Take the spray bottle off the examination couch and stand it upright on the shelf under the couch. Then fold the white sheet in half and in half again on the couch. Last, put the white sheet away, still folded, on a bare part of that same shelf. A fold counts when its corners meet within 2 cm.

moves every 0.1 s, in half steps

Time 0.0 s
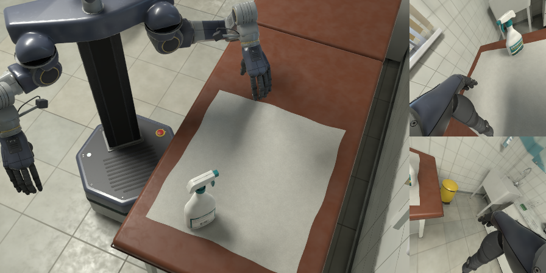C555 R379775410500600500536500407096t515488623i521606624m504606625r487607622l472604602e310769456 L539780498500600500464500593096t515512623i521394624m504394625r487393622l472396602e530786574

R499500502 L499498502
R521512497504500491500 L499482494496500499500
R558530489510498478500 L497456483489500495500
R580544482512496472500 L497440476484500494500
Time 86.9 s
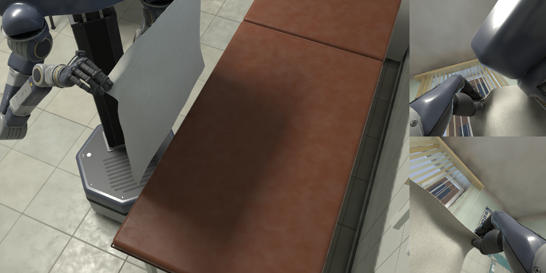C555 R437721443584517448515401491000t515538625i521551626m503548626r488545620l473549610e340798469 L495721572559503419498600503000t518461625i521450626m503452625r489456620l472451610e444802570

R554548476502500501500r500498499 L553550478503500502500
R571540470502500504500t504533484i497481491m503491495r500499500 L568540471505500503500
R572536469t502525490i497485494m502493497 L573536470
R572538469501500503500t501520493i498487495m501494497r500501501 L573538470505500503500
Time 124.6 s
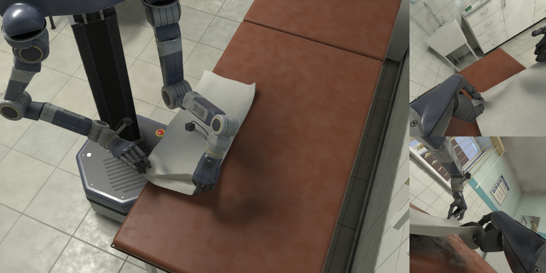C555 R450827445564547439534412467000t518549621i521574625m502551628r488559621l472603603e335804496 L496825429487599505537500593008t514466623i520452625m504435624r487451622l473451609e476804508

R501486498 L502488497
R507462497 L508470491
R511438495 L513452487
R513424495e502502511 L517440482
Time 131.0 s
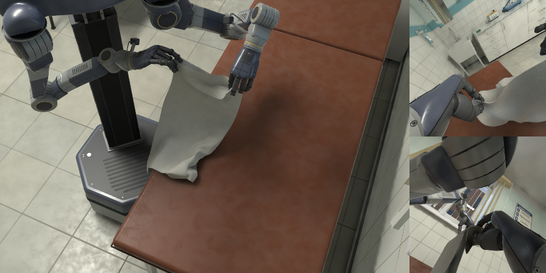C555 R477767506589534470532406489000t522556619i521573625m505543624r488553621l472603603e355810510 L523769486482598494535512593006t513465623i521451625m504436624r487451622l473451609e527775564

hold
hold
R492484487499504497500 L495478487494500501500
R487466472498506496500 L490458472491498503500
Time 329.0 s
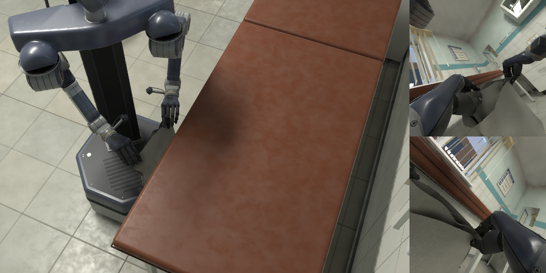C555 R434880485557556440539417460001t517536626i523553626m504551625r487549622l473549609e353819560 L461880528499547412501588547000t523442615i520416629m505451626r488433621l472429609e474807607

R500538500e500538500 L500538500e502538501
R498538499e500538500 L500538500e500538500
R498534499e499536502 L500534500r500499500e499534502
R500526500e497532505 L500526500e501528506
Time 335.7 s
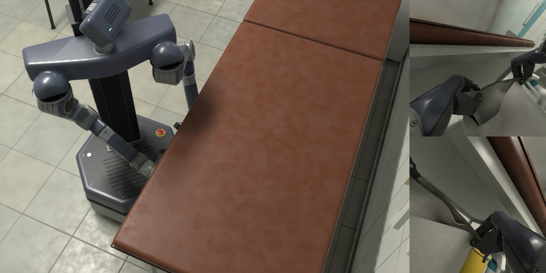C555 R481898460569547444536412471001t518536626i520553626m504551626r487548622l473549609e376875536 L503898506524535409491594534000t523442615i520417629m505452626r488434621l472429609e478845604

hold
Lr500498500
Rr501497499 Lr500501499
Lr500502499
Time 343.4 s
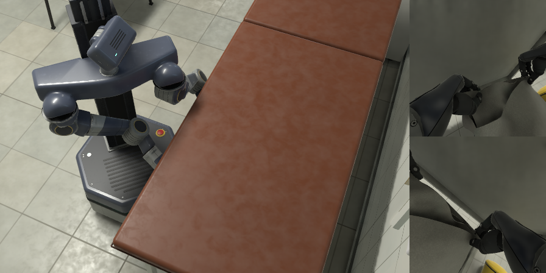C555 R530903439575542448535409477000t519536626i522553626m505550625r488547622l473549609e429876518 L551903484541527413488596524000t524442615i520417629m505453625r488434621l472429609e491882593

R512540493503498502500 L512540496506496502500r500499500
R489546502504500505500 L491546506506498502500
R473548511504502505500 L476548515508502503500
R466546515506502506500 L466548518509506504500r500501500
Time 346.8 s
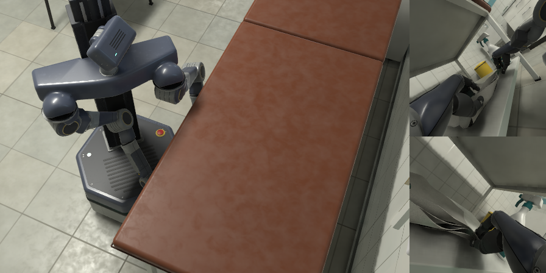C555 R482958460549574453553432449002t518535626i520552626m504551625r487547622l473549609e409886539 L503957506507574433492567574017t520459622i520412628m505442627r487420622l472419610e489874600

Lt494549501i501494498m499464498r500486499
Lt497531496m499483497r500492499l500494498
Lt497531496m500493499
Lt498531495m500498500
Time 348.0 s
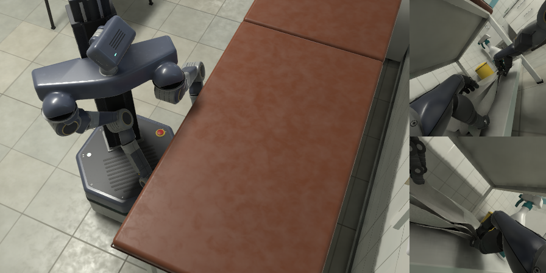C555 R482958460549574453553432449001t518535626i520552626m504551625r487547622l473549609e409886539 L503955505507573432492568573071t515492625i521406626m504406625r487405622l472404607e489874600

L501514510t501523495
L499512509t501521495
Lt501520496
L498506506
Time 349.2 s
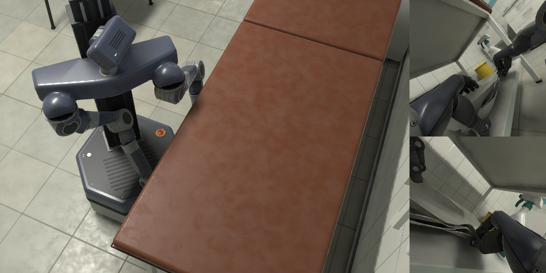C555 R482958460549574453553432449001t518535626i520552626m504551625r487547622l473549609e409886540 L502954505507574433492567573078t516499623i521406626m504406625r487405622l472404607e488873601

L498500503
Lt500511498
L498500503
hold
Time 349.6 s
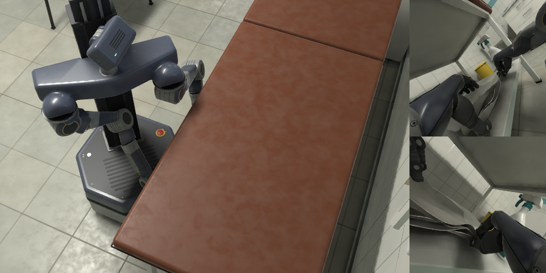C555 R482958460549574453553432449001t518535626i520552626m504551625r487547622l473549609e409886540 L502954506507574433492567574082t516503622i521406626m504406625r487405622l472404607e488872602

L499500502
L497498501t499508498
hold
L499498502
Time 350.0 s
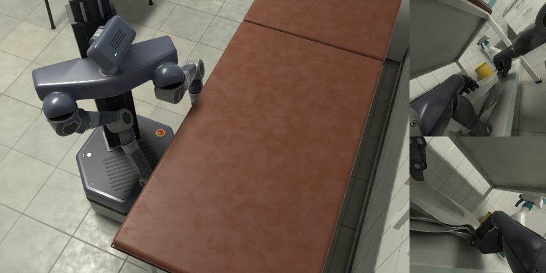C555 R482958460549574453553432449001t518535626i520552626m504551625r487547622l473549609e409886540 L502953506507574433492567574085t516506621i521406626m504406625r487405622l472404607e488872602

L491496506t499506499
L476494518
L465492527t499504499e483482515
L463488530e482478517
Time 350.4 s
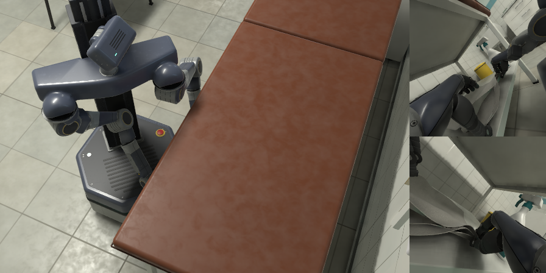C555 R482958460549574453553432449001t518535626i520552626m504551625r487547622l473549609e409886539 L497952510507574434492567574090t515511620i521406626m504406625r487405622l472404607e485869604

L465482527t500492503e480474518
L470474526t501489504e482468519
L473468525500500500500t501490504e485464519
L474464524e454468522
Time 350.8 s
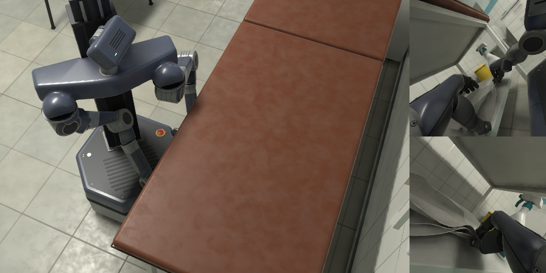C555 R482958460549574453553432449001t518535626i520552626m504551625r487547622l473549609e409885539 L491947516507574433492567574081t515502624i521406626m504406625r487405622l472404607e481862608

L481472521e423482518
L491486510e447494507
Le486500500
hold
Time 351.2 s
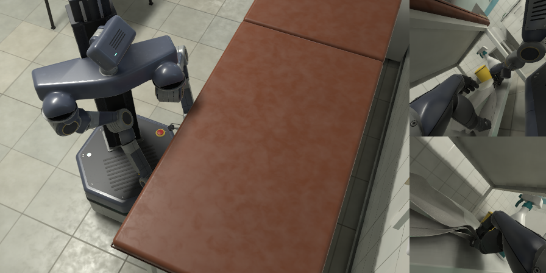C555 R482958460549574453553432449001t518535626i520552626m504551625r488547622l473549609e409886539 L488943518507574433492567574080t515501625i521406626m504406625r487405622l472404607e470860611

hold
hold
Rt499520493i500489496m500497498r500501500l499502500
Rt498504497i502506501m499510501r500508501l497510502
Rt497484499i502524501m499525501r499525501l498528502
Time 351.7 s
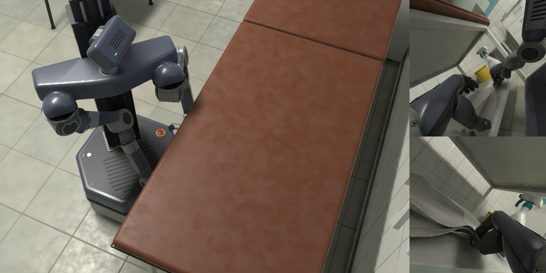C555 R482958460549574453553433449005t517536625i521556627m504556626r487553622l470556611e409885539 L488943518507574433492567574080t515501625i521406626m504406625r487405622l472404607e470860611

Rt497475499i501528499m500527501r499532500l500530500
Ri500523498m500517499r501525499
Rt500484499m500510498r501512499l502508498
Rt500485499i500503499m500505499r501504499l502505499 L500500500
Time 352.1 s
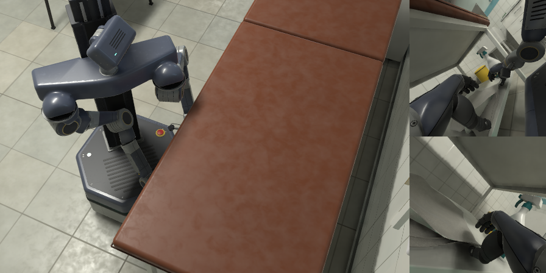C555 R482957459549574453553432449046t515521624i521582625m504580625r488582622l472582610e409885539 L488943518507574433492567574080t515501625i521406626m504406625r487405622l472404607e471860611

Rt500484500
Rt500483500
R499504502502500501500t500482500
Rt500482500
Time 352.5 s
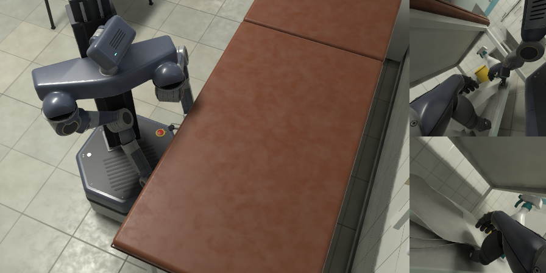C555 R482957459549574453553432449050t515517623i521582625m504582625r488583621l473585609e409885539 L488943518507574433492567574080t515501625i521406626m504406625r487405622l472404607e471860611

R498506503t500481500
hold
Rt499481500
Rt499481500
Rt499480500
Rt500479500e508496498
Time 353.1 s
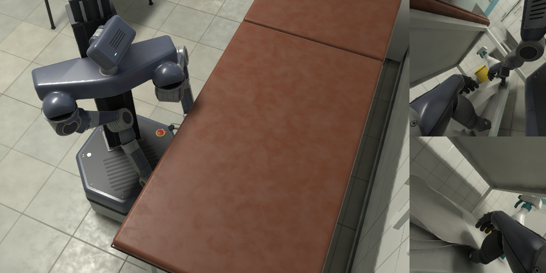C555 R482956459549573453553432449052t515515624i521582625m504582625r488583621l473585609e409885540 L488943518507574433492567574080t515501625i521406626m504406625r487405622l472404607e471860611

Re526484493
Rt500479499e539474488
Re544470481
Rt500479498e545470477
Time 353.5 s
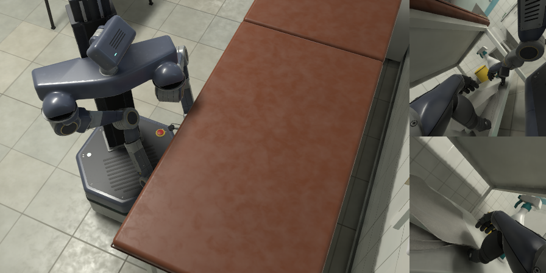C555 R482956459549573453553432449052t515515624i521582625m504582625r488583621l473585609e417880538 L488943518507574433492567574080t515501625i521406626m504406625r487405622l472404607e471860611

Re545472473
Re544472467
Rt501480498e531480472
R496508502t501481498
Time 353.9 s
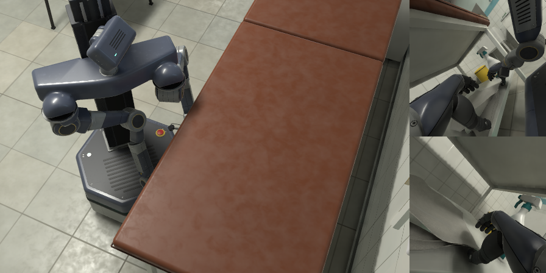C555 R482957459549574453553432449053t515514623i521582625m504582625r488583621l473585609e425874532 L488943518507574433492567574080t515501625i521406626m504406625r487405622l472404607e471860611

R494506501
R494504501t501484498
R494504498t501487499
R494504498t500489499
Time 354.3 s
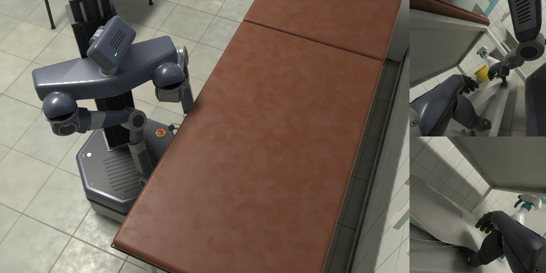C555 R482956459549574453553432449057t518510622i521582625m504582625r488583621l473585609e426873532 L488943518507574433492567574080t515501625i521406626m504406625r487405622l472404607e470860611

R496502499
R496502499
R497500498t498491499
R495500497t497492499
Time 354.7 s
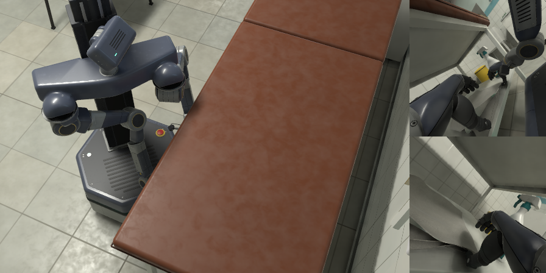C555 R481956459549574453553433449060t518507621i521582625m504582625r488583621l473585609e426873533 L488943518507574433492567574080t515501625i521406626m504406625r487405622l472404607e470860611

R495500497
R495498497t496495500
Rt495496500
R498498496
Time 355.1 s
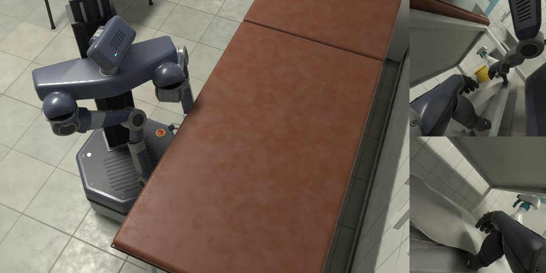C555 R481955458548574454553433449062t516505621i521582625m504582625r488583621l473585609e425873533 L488943518507574433492567574080t515501625i521406626m504406625r487405622l472404607e470860611

R491498499503500502500t496498500
R482496505506500506500t497499500
R476492508508500510500t499500500e491486528
R474488507509500508500t502506502e492484530
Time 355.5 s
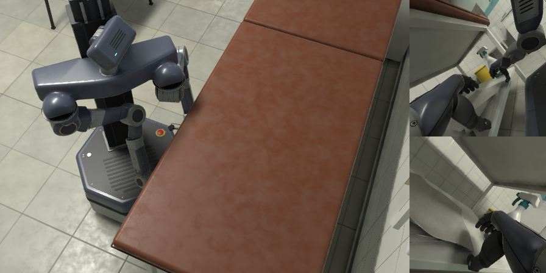C555 R476954459544579457557439445063t512504621i521582625m504582625r488583621l473585609e425871537 L488943518507574433492567574080t515501625i521406626m504406625r487405622l472404607e471860611

R474480507507500507500t503508502e489484534
R471470507506500506500t502507502e484482538
R471460507505500503500t501503501e493470532
R471458504503500502500t500501501e510458517
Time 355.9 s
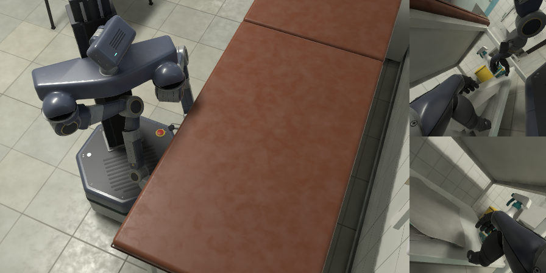C555 R470947461541582461559443443056t515511624i521582625m504582625r488583621l473585609e422866544 L488943518507574433492567574080t515501625i521406626m504406625r487405622l472404607e471860611

R479470503e516464506
R492488502502500501500e509484501
hold
hold
hold
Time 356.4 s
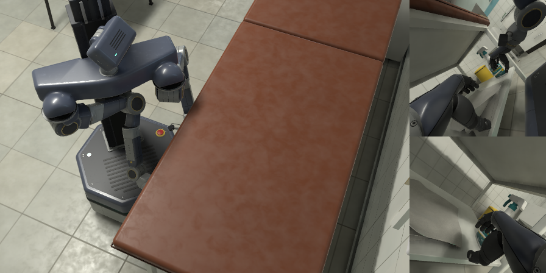C555 R468945461541583462560444442056t515512624i521582625m504582625r488583621l473585609e425862545 L488943518507574433492567574080t515501625i521406626m504406625r487405622l472404607e470860611

hold
R498500499
hold
R499500497
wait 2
R500500500497498501500
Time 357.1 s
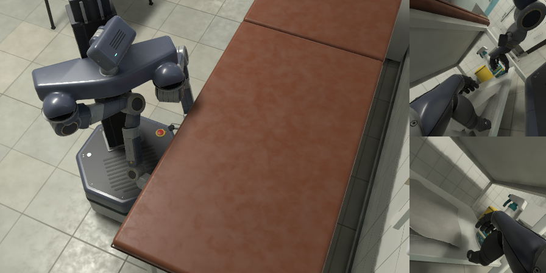C555 R468945461541583461560444442056t515512624i521582625m504582625r488583621l473585609e425862544 L488943518507574433492567574080t515501625i521406626m504406625r487405622l472404607e470860611

R510502499487492505500
R520504499476484508500e496518492
R524504500472478510500e495522489
R524504497472478510500e488528492
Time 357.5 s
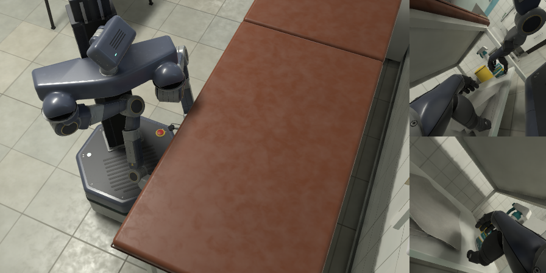C555 R472945460540579453568440458056t515512624i521582625m504582625r488583621l473585609e423865543 L488943518507574433492567574080t515501625i521406626m504406625r487405622l472404607e471860611

R526504498470478509500e484532494
R524506500470478509500e482534495
R523506498472478510500e475538498
R524504497472478510500
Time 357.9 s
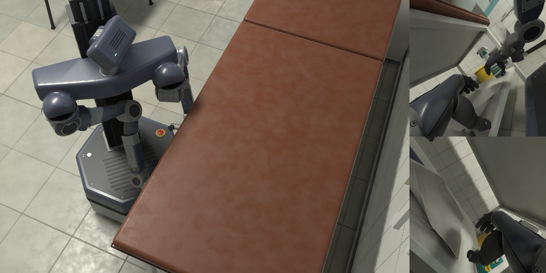C555 R477946459543570444578439484056t515512624i521582625m504582625r488583621l473585609e419873542 L488943518507574433492567574080t515501625i521406626m504406625r487405622l472404607e471860611

R524504497472480510500
R524504497472480510500
R524506497472478510500
R523506498469478510500
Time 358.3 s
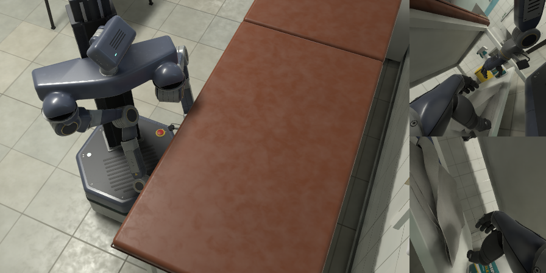C555 R483947458548561436583446510056t515512624i521582625m504582625r488583621l473585609e416880539 L488943518507574433492567574080t515501625i521406626m504406625r487405622l472404607e471860611

R523506498469478510500
R522504496472478510500
R522504496472478510500e495520475
R524506497472478510500
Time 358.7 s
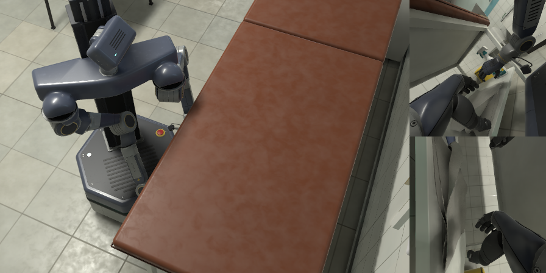C555 R489948457554550432583458536056t515512624i521582625m504582625r488583621l473585609e413885535 L488943518507574433492567574080t515501625i521406626m504406625r487405622l472404607e471860611

R524506497472480510500
R522506496472480510500
R522504496472478510500
R521504495472478510500
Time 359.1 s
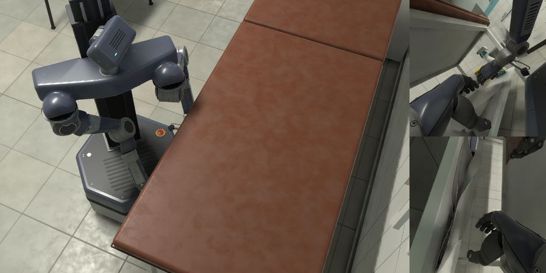C555 R494949456562539432579475557056t515512624i521582625m504582625r488583621l473585609e412890529 L488943518507574433492567574080t515501625i521406626m504406625r487405622l472404607e471860611

R522504496472478510500
R521504495473480508500
R512502496484488506500
hold
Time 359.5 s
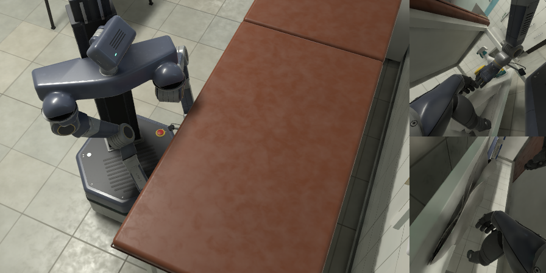C555 R499950456568531434571492570056t515512624i521582625m504582625r488583621l473585609e411892524 L488943518507574433492567574080t515501625i521406626m504406625r487405622l472404607e471860611

hold
hold
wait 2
R502498501
hold
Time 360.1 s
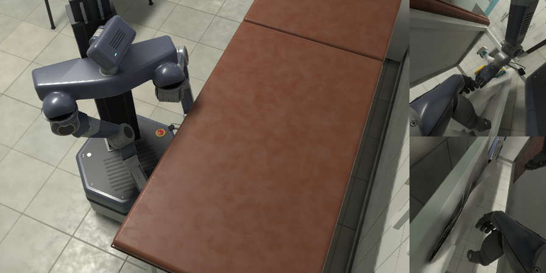C555 R499949456568532434571492570056t515512624i521582625m504582625r488583621l473585609e411892524 L488943518507574433492567574080t515501625i521406626m504406625r487405622l472404607e471860611

R499498502
hold
hold
hold
R499498497498500499500e479518495
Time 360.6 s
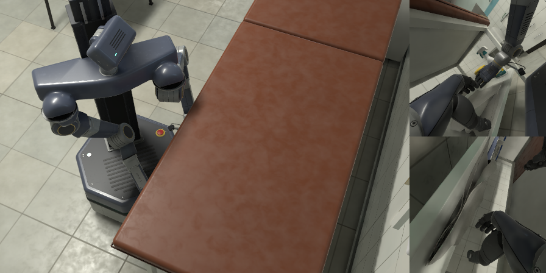C555 R499949456568532434571492570056t515512624i521582625m504582625r488583621l473585609e411892524 L488943518507574433492567574080t515501625i521406626m504406625r487405622l472404607e471860611

Re460530492
R499500502e456532490
Re458528486
Re461526483
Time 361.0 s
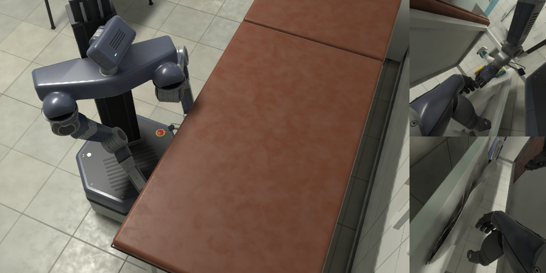C555 R499949456568531434571492570056t515512624i521582625m504582625r488583621l473585609e402899522 L488943518507574433492567574080t515501625i521406626m504406625r487405622l472404607e471860611

Re462524481
Rt500499500i500501500m500501500r500501500l500501500e466522479 Lt500502500i500498500m500498500r500498500l500499499
R488494504509504497500t500491500i500509500m500509500r500509500l500507499e461518490 L498498503t500510499i500491500m500490500r500490500l500493496
R471484511522508493500t500482500i500518500m500517500r500517500l499514496 L494496508497500501500t500511498i500491499m500488500r500491500l500491495e484498502
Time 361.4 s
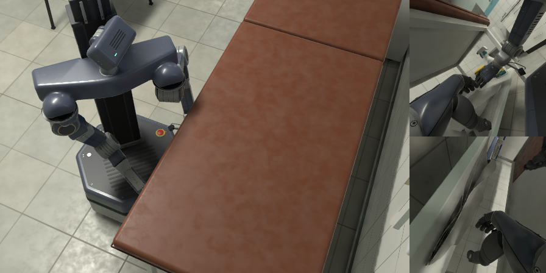C555 R498949456568533434572489569060t515509624i521585625m504585625r488585621l473588609e394903519 L488943518507574433492567574087t515504625i521402626m504402626r487401622l472402606e470860611

R461476515529512489500t501481499i500519500m500521500r500519500l499515494 L493494510496502499500r500493500l500495498e473500501
R459474514532514488500t500485499m500515500l499512494 L493492510496502499500i500496499r500496500e474502499
R458476515531514490500i500506499r500507500 L493492510496502499500l500499500e477502499
R457476514531514490500r500504500l500503498 L493494510e478500500
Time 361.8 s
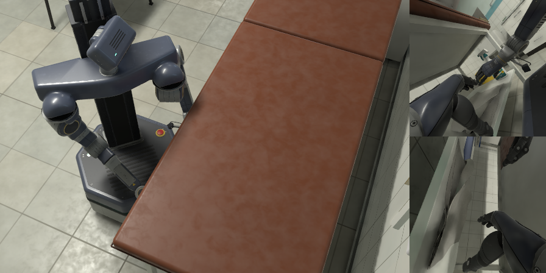C555 R489944460565542436576468556096t515489623i521604625m504606625r488605622l472603603e379906522 L487942521507572431493569572096t515512623i522394624m504394625r487393622l472397603e465860611

R457474514531516490500 L493494510497500501500e479500498
R458472515529516489500e466488543 L493492510496502499500e479500498
R454474518529518489500 L493494510496502499500e484500499
R452476518528520490500 L493494510496500499500e484500499
